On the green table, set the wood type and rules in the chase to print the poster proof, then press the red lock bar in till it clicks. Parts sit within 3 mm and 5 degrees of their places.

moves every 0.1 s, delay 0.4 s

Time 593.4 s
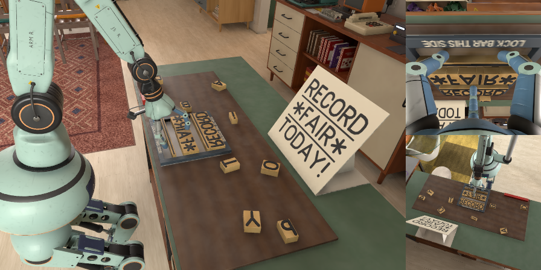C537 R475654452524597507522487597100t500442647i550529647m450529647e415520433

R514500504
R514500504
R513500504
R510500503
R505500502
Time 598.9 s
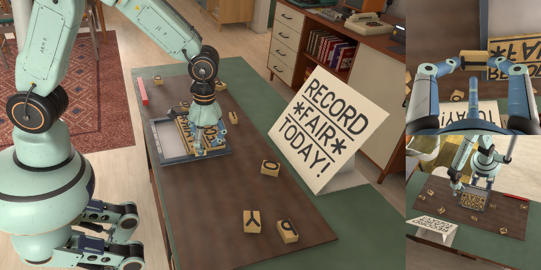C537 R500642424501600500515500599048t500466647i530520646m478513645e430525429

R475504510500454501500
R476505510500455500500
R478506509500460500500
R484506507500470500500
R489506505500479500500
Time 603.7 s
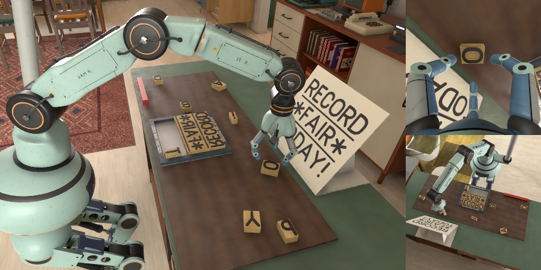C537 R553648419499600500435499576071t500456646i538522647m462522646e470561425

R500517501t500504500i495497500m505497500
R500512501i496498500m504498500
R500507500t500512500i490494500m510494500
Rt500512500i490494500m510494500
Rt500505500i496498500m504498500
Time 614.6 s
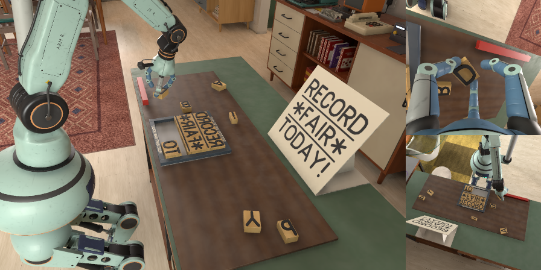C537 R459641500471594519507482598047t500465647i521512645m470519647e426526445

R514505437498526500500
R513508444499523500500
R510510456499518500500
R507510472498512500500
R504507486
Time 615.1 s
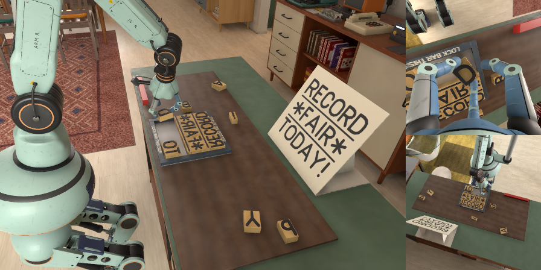C537 R467642465484594531555482582047t500465647i521512645m470519647e417521433

R502502496499501500500
hold
hold
hold
hold
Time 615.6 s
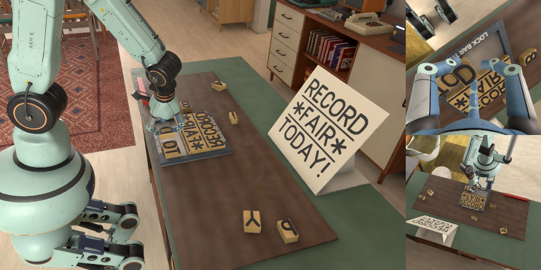C537 R470645451490594533570483569047t500465647i521512645m470519647e419521431

R501507502499501499500
R502514503498502499500
R502515501
R501513498t500505499m505493498
R500508498t500502500m502497500
Rt500499500i501501500m499501500
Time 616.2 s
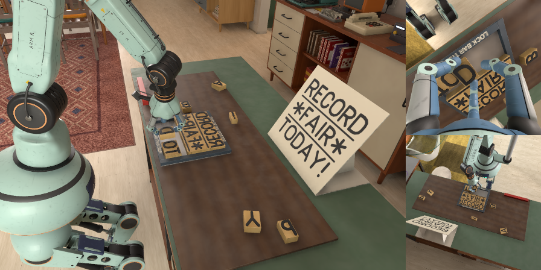C537 R471647452491594532571483569047t500465647i521512645m470519647e421522431

R500500500t500497500i503502500m497502500
Rt500494499i505503500m496502499
Rt500491499i512507501m493502499
Rt500492500i511506502m496501500
Rt500494500i509505502m499499500
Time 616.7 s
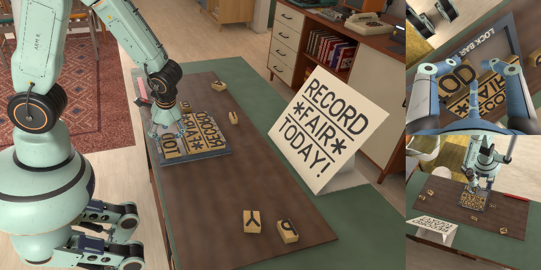C537 R471652451492595531571484568049t500465647i521513645m469520647e424523431

hold
hold
hold
R500491500i501500500
R501481501t500499501
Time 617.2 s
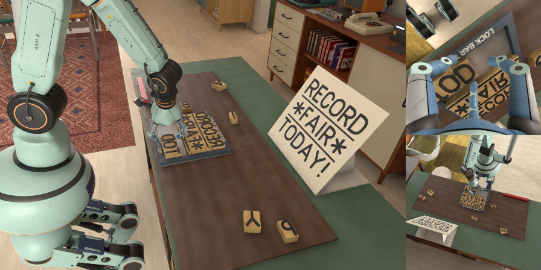C537 R471652451492595531571484568067t500457646i534520647m464521647e424523431

R505476509499503500500t500503501
R510476520499507500500t500501500i503502500m498501500
R517481534499511500500
R524488547498515499500
R528495556498519499500
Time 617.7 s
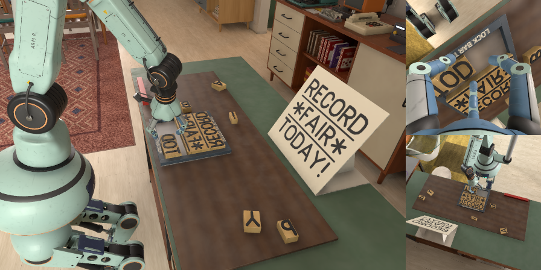C537 R472645453492595531572484567068t500455647i535520647m464521647e418521431

R530500560499520500500
R531502562499521500500
R532502562498521500500
R532502563498521500500
R531502563499521500500
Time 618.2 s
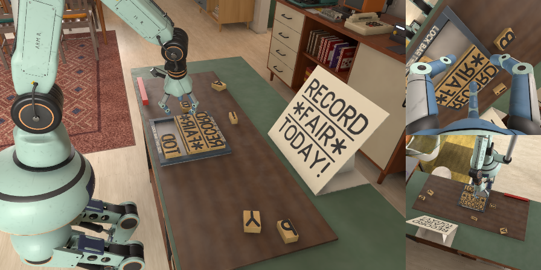C537 R485640478501596527589487544071t500456646i537522647m463522647e422523436

R531502562499521500500
R531502562499521500500
R532503562499520501500
R532505562499520501500
R530509559499519501500
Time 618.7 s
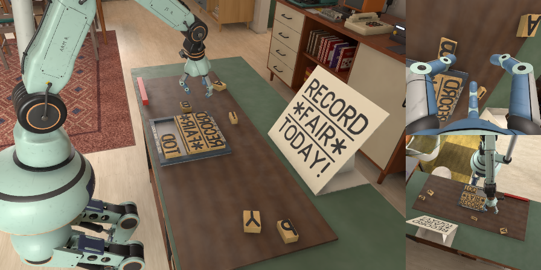C537 R502640511509598520599489507071t500456646i538522647m463522647e437534453

R527511554499518501500
R522513541499514500500
R514513527500509500500
R507507512500504499500
hold
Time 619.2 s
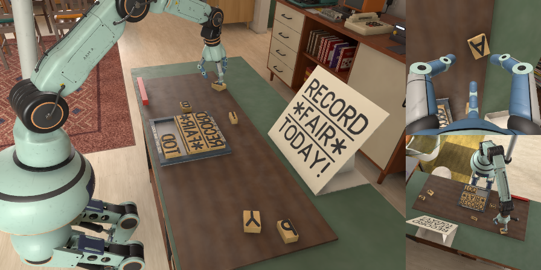C537 R518643543512599512596492472071t500456646i538522647m463522647e450559476

hold
R500501500501500500500
hold
hold
R502510500
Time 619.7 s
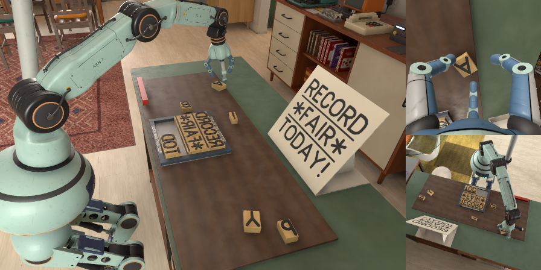C537 R522647550514599510593491464071t500456646i538522647m463522647e453570483

R503520500t500504500i497498500m502499500
R503520500i495497499m505497499
R501512500t500504500i496498500m504498500
R500506500t500512500i490494500m510494500
Rt500512500i490494500m510494500
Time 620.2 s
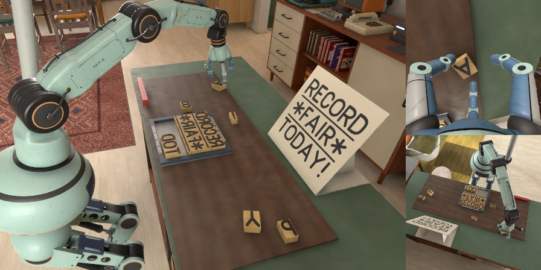C537 R523651550513598511593491464071t500456647i537522647m463521647e454572483

Rt500505500i497498500m503498500
Rt500501499i499499499m504496498
Rt500502498i498499498m506494497
R500499500
R500490500t500508498i494497499m507493498
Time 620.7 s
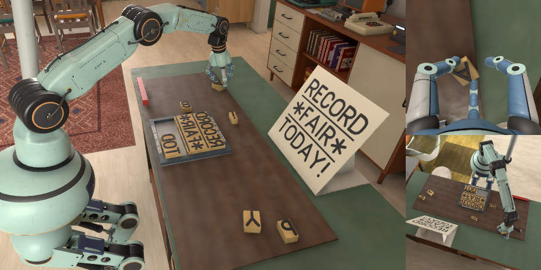C537 R523654550514598511593491464052t500465647i527515647m470519647e454574483

R499481499
R495476492500497500500
R489475483500494500500
R481480469500489500500m506491498
R474486457500484500500
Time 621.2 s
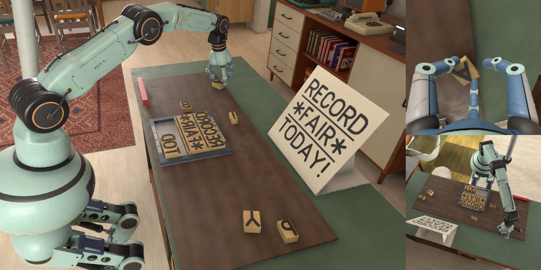C537 R523650550514598511593491464048t500464646i523513645m472519646e454572483

R469492448499481501500
R468497446499480501500
R467500445499479501500
R467500446499479501500
R467500446499479501500
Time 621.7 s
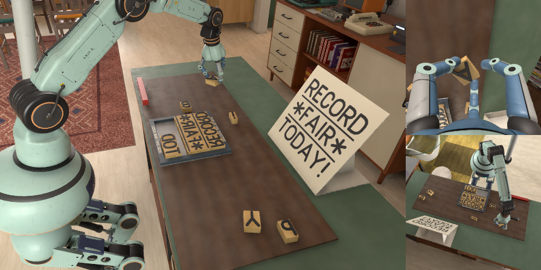C537 R512641532511598514599491487047t500465646i521512645m471519646e446547468

R467500445499479501500m505490498
R467500444499479501500
R467500445499479501500
R467501446499479500500
R467503446499479500500
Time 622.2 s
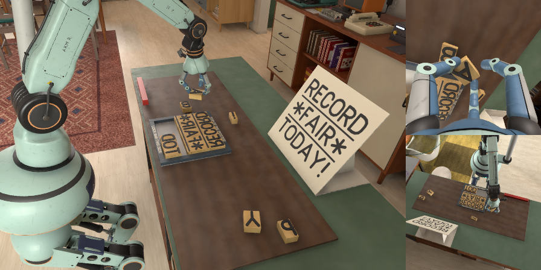C537 R493641502505598517596491526047t500465646i521512645m471519647e432530448

R469506448499480501500
R472509452499482501500
R480510465499487501500
R486509477498491501500
R494506489498495501500
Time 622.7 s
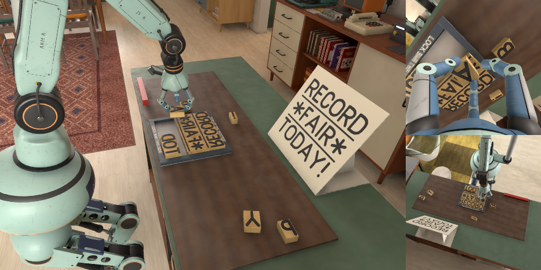C537 R475642473499598518579490561047t500465646i521512645m470518647e418521435

R499502497
hold
hold
R500506502499501500500
R500512503499502500500
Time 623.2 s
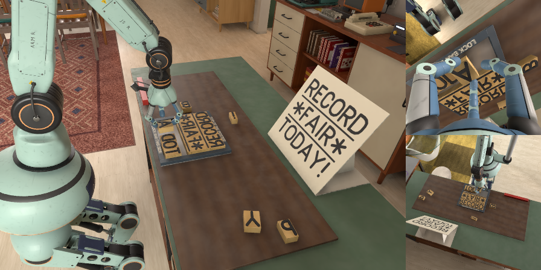C537 R468646462495598517569491572047t500465646i521512645m470518647e415520433

R500515501
R500515498t500505499m505493498
R501510498t500502500m502498500
R501503499t500499500i501501500m499501500
Rt500497500i503502500m497502500
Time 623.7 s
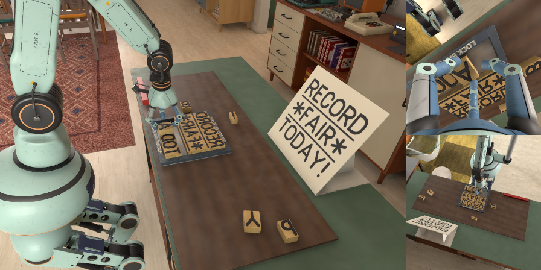C537 R468650462495599515570492571047t500465646i521512645m470518647e418521434

Rt500495500i505503501m495502500
Rt500493499i512506501m494502499
Rt500497500i511506502m497501500
Ri509505501
Rm500499500
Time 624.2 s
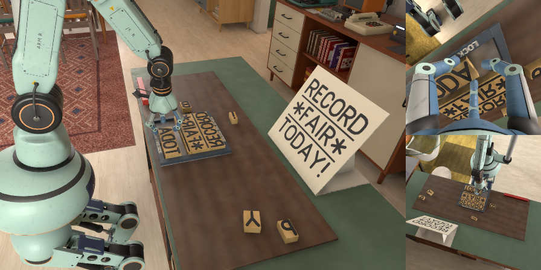C537 R468653462495599516571492570053t500461647i523514645m468520647e420522435

Rt500501500
hold
hold
R500490500
R501480499500501500500i501500500
R504476493499507499500
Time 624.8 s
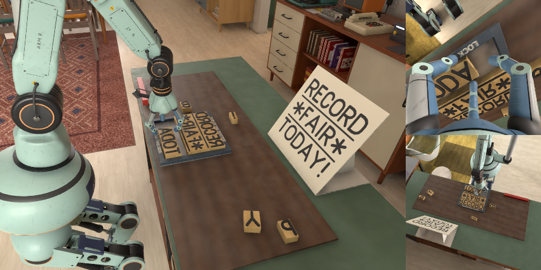C537 R468653462495599516571492570066t500459647i535520646m464521647e420522435

R509477484498514498500t500497500i503502500m498502500
R518482471497526497500
R525488460496536497500
R529494454495543497500
R531498451493545497500m499500500
